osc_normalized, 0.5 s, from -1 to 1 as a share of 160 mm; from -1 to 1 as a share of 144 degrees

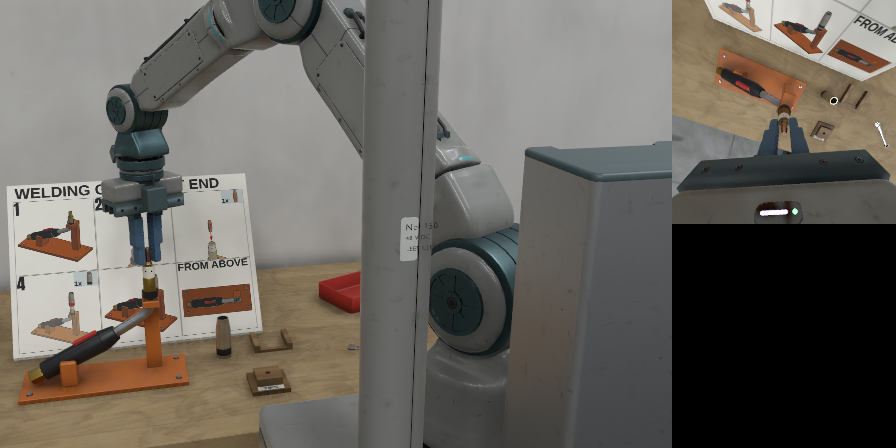R 546 327 1006, 0 0 -100, 45 -89 0, 15. Base. Camera -571 330 1373, 93 -25 -28, -26 -97 1

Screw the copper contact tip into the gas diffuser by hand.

[-0.003, -0.005, 0.001, 0.003, -0.002, 0.446, 0.73, 0.000, 0.000, 0.000]
